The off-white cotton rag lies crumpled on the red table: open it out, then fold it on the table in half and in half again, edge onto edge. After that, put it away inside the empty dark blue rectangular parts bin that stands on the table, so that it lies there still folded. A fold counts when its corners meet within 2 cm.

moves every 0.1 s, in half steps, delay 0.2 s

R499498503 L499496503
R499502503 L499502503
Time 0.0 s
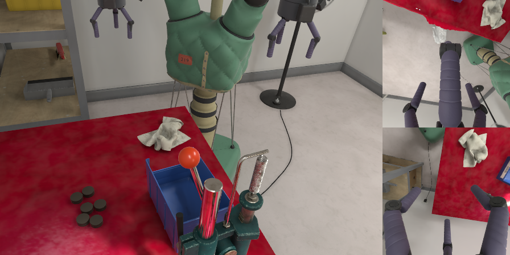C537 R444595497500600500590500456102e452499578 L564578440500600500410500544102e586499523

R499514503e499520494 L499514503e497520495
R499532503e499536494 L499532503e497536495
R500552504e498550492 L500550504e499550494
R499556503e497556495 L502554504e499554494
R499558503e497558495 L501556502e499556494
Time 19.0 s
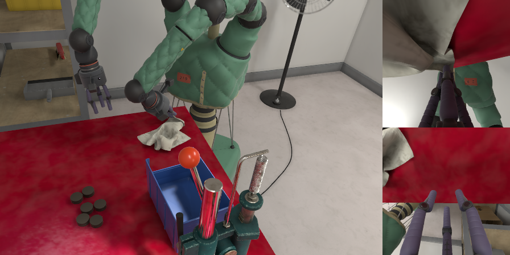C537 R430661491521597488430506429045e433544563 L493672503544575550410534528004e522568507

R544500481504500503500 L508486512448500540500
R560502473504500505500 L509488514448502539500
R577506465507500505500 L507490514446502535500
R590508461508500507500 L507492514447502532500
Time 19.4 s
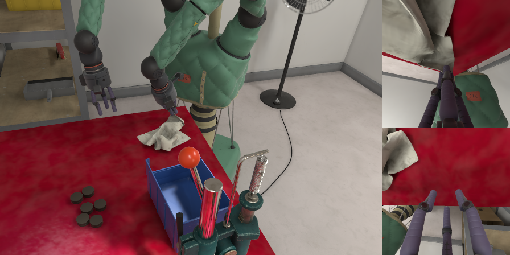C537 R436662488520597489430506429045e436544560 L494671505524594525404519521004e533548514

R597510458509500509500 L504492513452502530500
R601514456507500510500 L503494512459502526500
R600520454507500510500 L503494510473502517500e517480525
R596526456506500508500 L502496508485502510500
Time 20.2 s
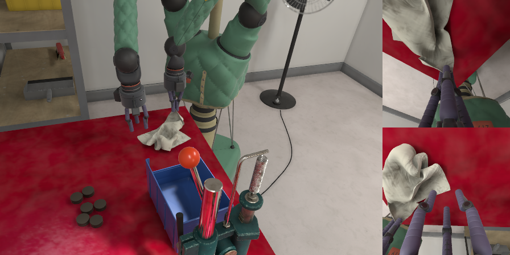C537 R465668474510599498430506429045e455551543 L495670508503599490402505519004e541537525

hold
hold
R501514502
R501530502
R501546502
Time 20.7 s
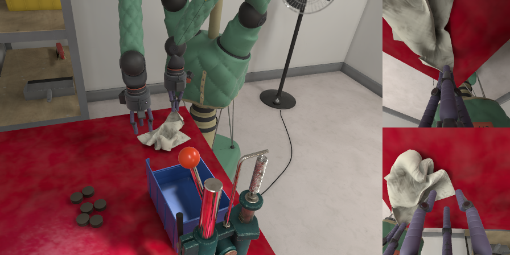C537 R467669473510599498430505429045e456552542 L495670508503599489402505518004e541537525

R501546502
R501538502
R501526502498500501485
R500512500498498501500
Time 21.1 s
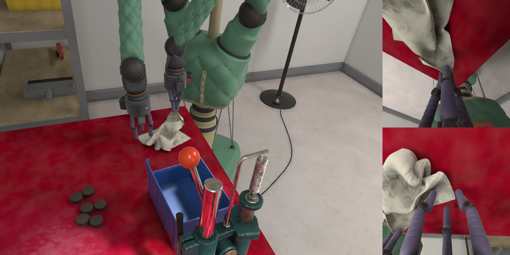C537 R467676473510599498430506429045e456557540 L495670508503599489402505518004e541537525

R501504502500496500471
R501504502500498500500 L500498500
R501506502500500500490
R504508505500500500490
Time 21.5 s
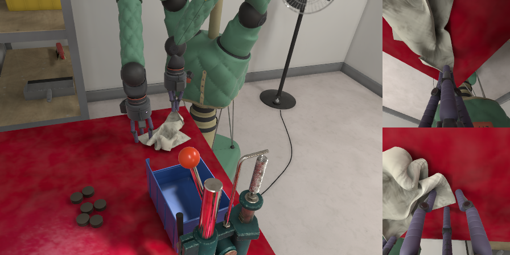C537 R467678473510600498431505428040e456558539 L495670508503599489402505518004e541537525

R504506503499498498492
R504506503499500498492
R503506505501502497491
R504506503500502500493
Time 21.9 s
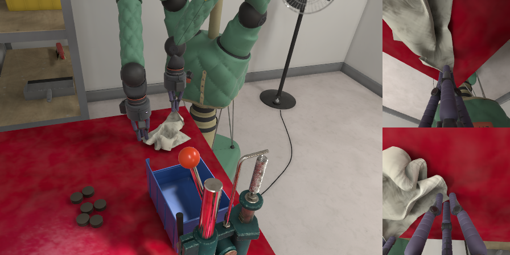C537 R467678473509600497431505428019e456558539 L495670508503599489402505518004e541537525

hold
R504504505500500500495
hold
hold
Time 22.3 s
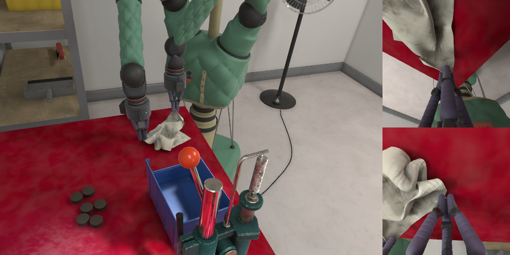C537 R467678473509600497430505429008e456559539 L495670508503599489402505518004e541537525

hold
hold
hold
R504490503 L504490498500502500500
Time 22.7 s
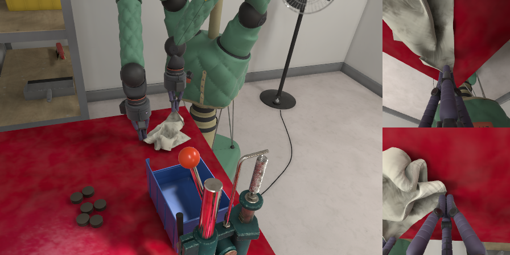C537 R467678473510599497430505429004e456558539 L495670507503599489402505518004e541537525

R504472500 L506482495500504500500
R504440494500502500500 L509466487500506500500
R503408488500504500500 L515454481500510500500
R504390480500506500500 L521438470500516500500
R506386475500506500500 L526428461500520500500
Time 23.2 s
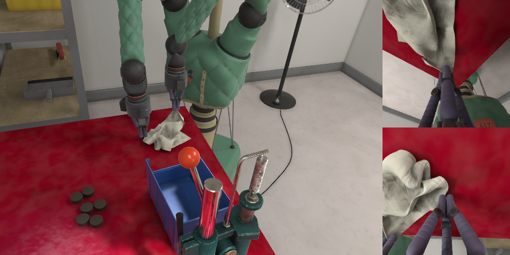C537 R467671472510599497429505430004e457554541 L496666506503599489402505522004e544534526

R507390468500506500500 L534416450500526500500
R507394463500508500500 L537408442500528500500
R508400461502508499500 L540404436500532500500
R507402459500510500500 L543404433500534500500
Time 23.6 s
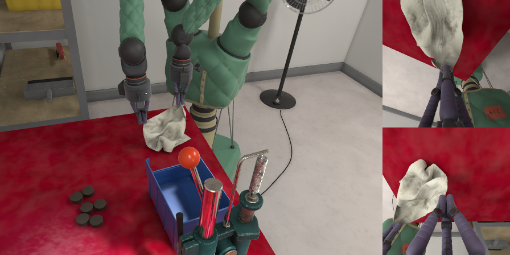C537 R468653467510599497427505432004e459546544 L501653498501599489406504535004e554526527

R509406458500510500500 L543406428500536500500
R510408460500510500500 L544406426500536500500
R511412459500510500500 L545410423499538498500
R511416459500510500500 L545416418499538498500
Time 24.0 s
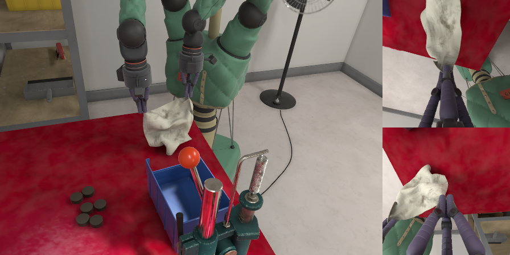C537 R470637460509600497423505436004e463544544 L508637486498599489415504553004e565520529

R511424459500510500500 L545426418499538498500
R512434461500510500500 L541436420500538500500
R511448468500510500500 L535448434500532500500
R507464479 L526462452499524498500
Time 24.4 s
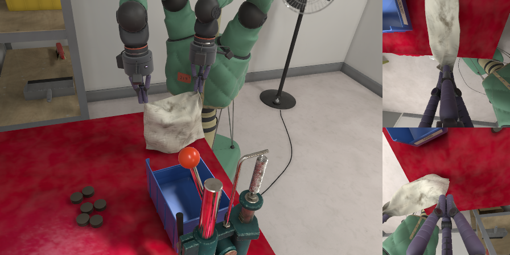C537 R472624452509600496419505441004e467546541 L516624472496599490428504570004e572517530

R504478489 L514478473499514498500
hold
hold
L499496503
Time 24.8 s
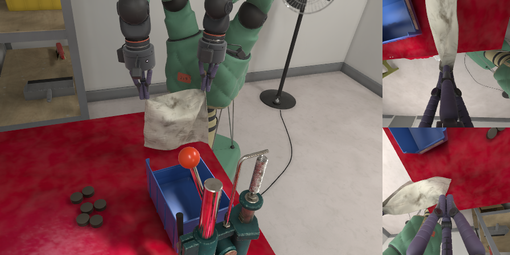C537 R473620449509600496418505443004e469548539 L519620465495599491437504577004e573518529

hold
hold
hold
hold
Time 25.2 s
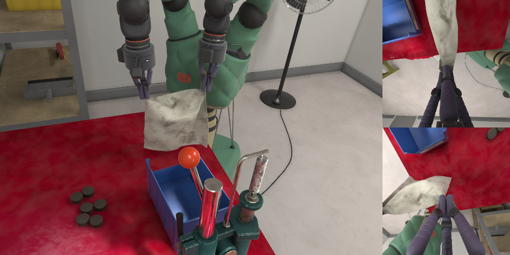C537 R473620449509600496418505443004e469548539 L519620465495599491437504577004e573518529

R497496504 L497496504
L495496504
hold
hold
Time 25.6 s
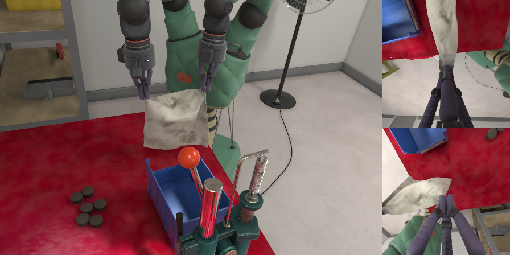C537 R473620449509600496418505443004e469548539 L519620465495599490437504577004e573518529

hold
hold
hold
hold
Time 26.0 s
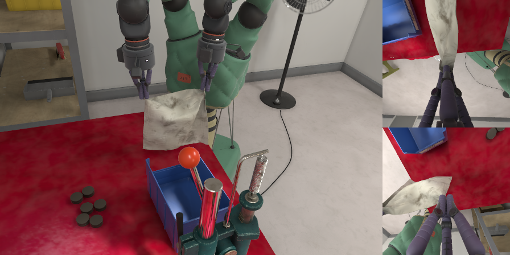C537 R472620449509600496418505443004e468548539 L518620465495599490437504577004e573518529

hold
hold
hold
hold
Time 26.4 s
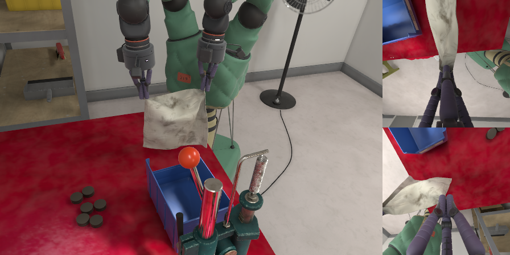C537 R472620449509600496418505443004e468548539 L518620465495599490437504577004e573518529

hold
hold
hold
hold
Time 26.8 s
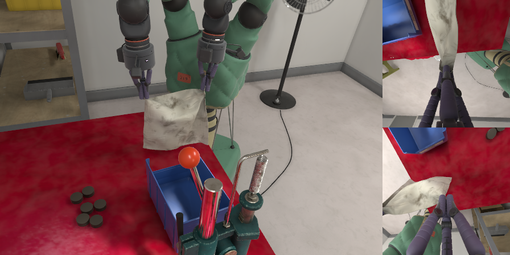C537 R472620449509600496418505443004e468548539 L518620465495599490437504577004e573518529

hold
hold
hold
hold
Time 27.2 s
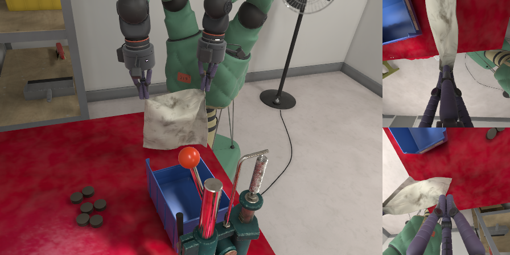C537 R472620449509600496418505443004e468548539 L518620465495599490437504577004e573518529

hold
hold
hold
hold
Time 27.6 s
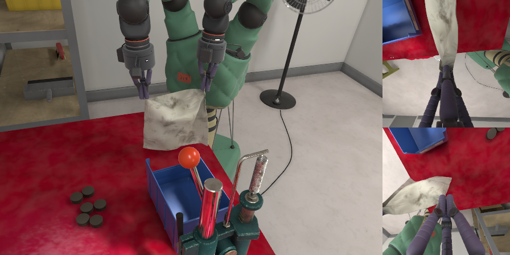C537 R472620449509600496418505443004e468548539 L518620465495599490437504577004e573518529

hold
hold
hold
hold
hold
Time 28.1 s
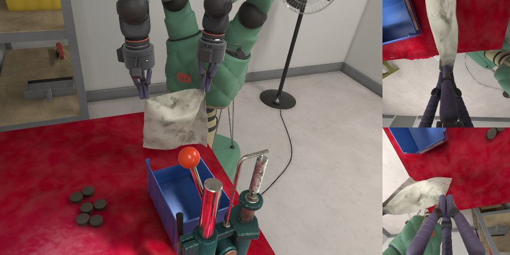C537 R472620449509600496418505443004e468548539 L518620465495599490437504577004e573518529

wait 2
R499510503 L501510502
R498526501 L503526501
R495552509 L501552511
R492572520 L496570520
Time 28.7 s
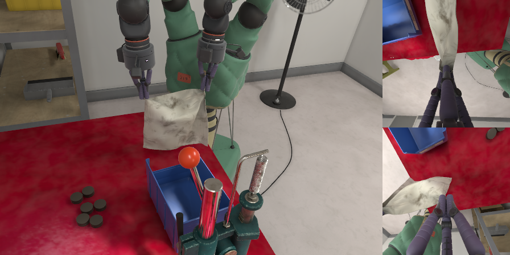C537 R472621449509600496418505443004e468548539 L519621465495599490437504577004e573518528

R485584543 L490584543
R479588561497502499500 L480588561498500501500
R474592575 L475592577495500503500
R471596583 L472596585493500503500
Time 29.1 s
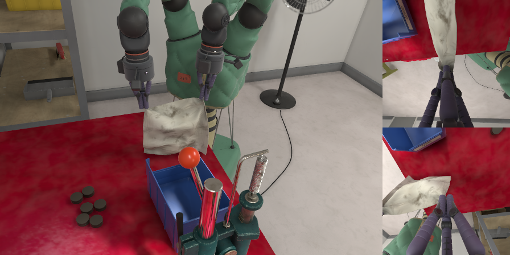C537 R471633452509600496418505443004e465548540 L518633469496599491437504577004e570521525

R469600588500500500500e455492517 L471600587491500504500
R470600590 L470600590489500505500
R469598593 L467598593487500506500
R468592595 L467592598487500506500
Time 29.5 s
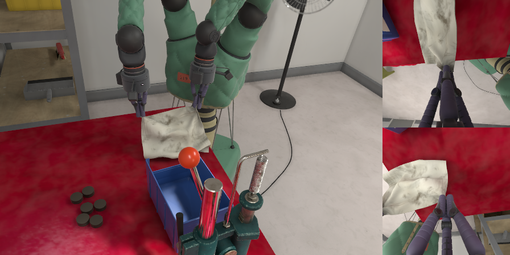C537 R466650466509599495417505444004e457545545 L513650482494599487436506577004e565526524

R467582593 L469582597488500508500
R470574590 L471572592488500508500
R474560579 L475560581488500508500
R478550569500500500510 L478550570487500506504
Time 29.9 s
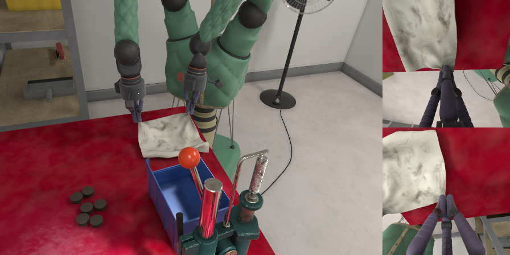C537 R461666481509599495417505444004e450545549 L508666498491597480436510577004e558534528

R482538555500500500504 L483538557489500505500
R486528545501500502519 L486528545493500503519
R490516529 L492516529
R494504516501500502525 L495506518499500503525
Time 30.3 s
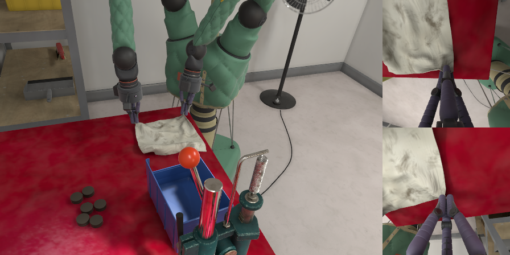C537 R457675492510599495418505444012e445547551 L504674509488596473436513576008e556542536

R499498507500500500500 L499496507501498502500
R500490504499500498517 L500488504504494500515
R502480504498500496500 L501480502514484498500
R501468502498500496500 L500472500524470495500
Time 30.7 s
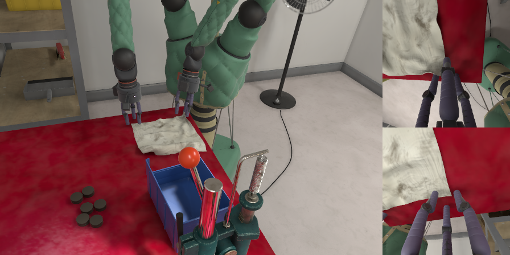C537 R456676495509599495417505444041e445547552 L503676512487595472435513575042e555542537

R500464500498500496500 L499468498530452497500
R500464500 L499468498529436500500
R501470502500500500500 L500472500522422505500
R501474502501500502500 L501476502514416506500
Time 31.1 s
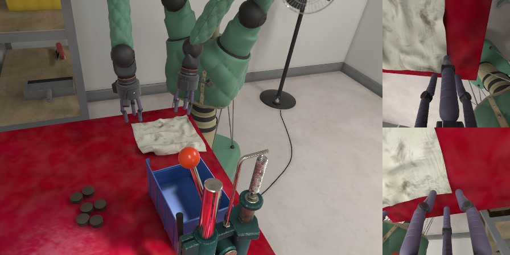C537 R456672495511599494418506444046e445543555 L503672512493598483422505563046e552537531

R501478502502500504500 L501480502509416509500
R503482501 L501482502506420508500
R501484502 L500484500505436506500e506496504
R501488502501500502500 L501488502504454505500e501496497
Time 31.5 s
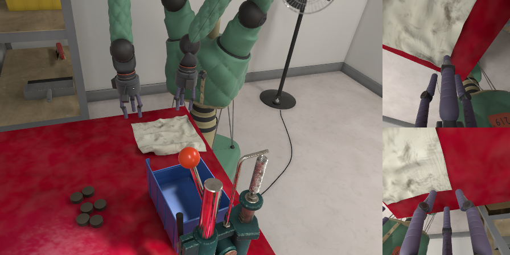C537 R456668495510599495418506444046e445541556 L503668512495599489402498520046e554535532

L501492502504474503500e499496494
hold
L500496500500496500500
hold
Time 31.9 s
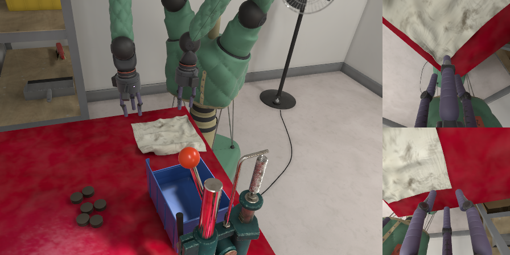C537 R456667495509599496418505444046e446540556 L503666512495599491400495493046e554534532

hold
hold
hold
hold
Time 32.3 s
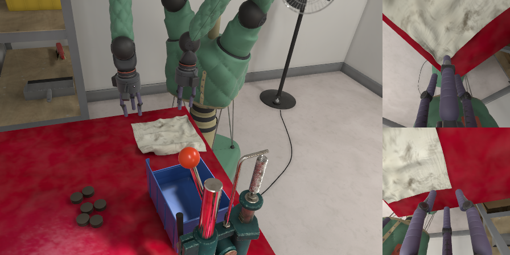C537 R456667495509599496418505444046e446540556 L503666511496599490400495493046e554535532

R503496501 L503498501
R504496500 L504498500
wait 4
R502506499503500507497 L502506499507500497497
R502516495507500514492 L505516497514500493492
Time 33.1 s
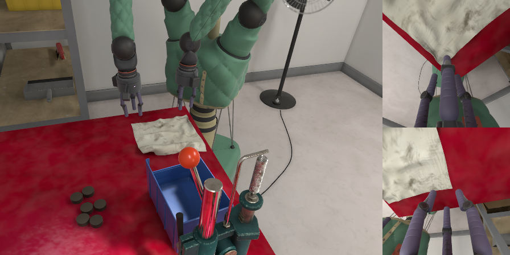C537 R456667495509599496417505444046e446540556 L503667511496599490400495493046e555535532

R504530489512500525500 L510530493525500488500
R506540486515500531490 L511540490531500485490
R506544488514500529500 L510544493527500487500
R504542494508500521500 L506542499520500490500
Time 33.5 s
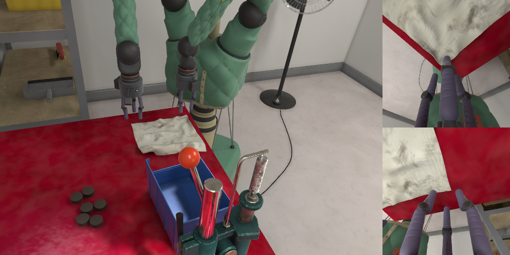C537 R457671494498600501417499444041e450544550 L504671510501600502400502492035e551538525

R496530506503500512500 L501530511
R493516521 L494518520
R487506537 L487508537
R482500551 L481500547500500500503
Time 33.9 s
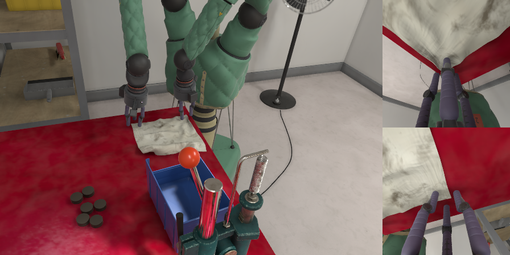C537 R457677493489599505418494444036e453549546 L505677511506599511400507493036e547543520

R478500555500500500503 L480498556
R477498553500500500509 L481496553500500500509
R482490540501500497500 L489490541496500502500
R490482525498500492510 L494482525494500505500
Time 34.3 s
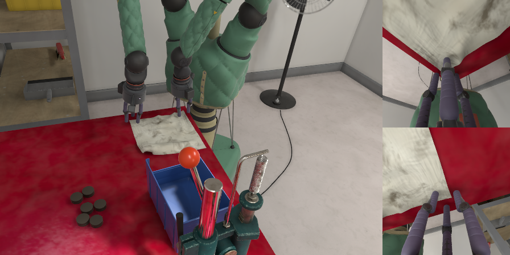C537 R453677501489599505417493444036e450547550 L502677519506599511400507493045e543542523

R497470508493500481500 L496470506483500510500
R507462501487500473500 L498462496473500513500
R511460495486500471500 L496460491469500515500
R512466497488500475500 L495466494475500512500
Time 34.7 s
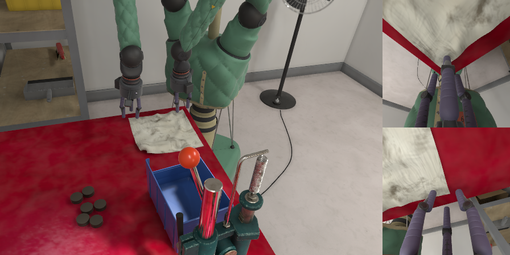C537 R452674504497600502417499444046e446543555 L500674521502600502400502492045e546539529

R507478497492500484500 L497478495484500508500
R504488498496500491500
hold
hold
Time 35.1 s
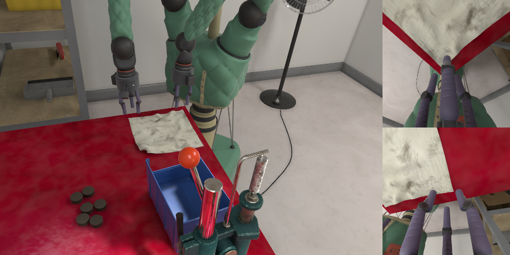C537 R453670503509600496418505444046e443540559 L500670520496599491400495492045e550536535

L501498502
hold
R501504497 L502506499
R505518491 L505518491
R507532488 L506532486
